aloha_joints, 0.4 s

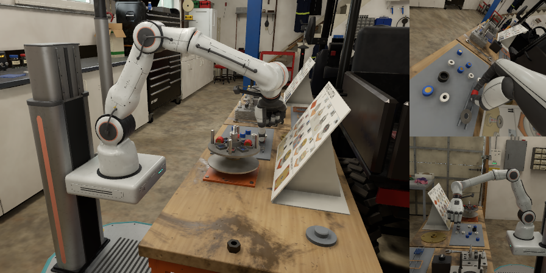R joints -3 20 92 17 85 -125, 591 175 33, 0 4 -100, 1 100 4, 2, tips 21 49 177, 22 83 178, 10 62 91, -14 59 81, -30 58 73. Torso joints 317. Base. Camera 647 -954 419, -23 91 -33, 97 25 1
[-0.057, 0.341, 1.600, 0.296, 1.481, -2.190, 0.01, 0.021, 0.049, 0.177, 0.022, 0.083, 0.178, 0.010, 0.062, 0.091, -0.014, 0.059, 0.081, -0.030, 0.058, 0.073, 0.317, 0.000, 0.000, 0.000]

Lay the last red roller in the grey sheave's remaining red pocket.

[-0.031, 0.251, 1.603, 0.278, 1.498, -2.076, 0.00, 0.022, 0.063, 0.173, 0.024, 0.071, 0.174, 0.010, 0.064, 0.089, -0.015, 0.060, 0.080, -0.030, 0.060, 0.072, 0.317, 0.000, 0.000, 0.000]
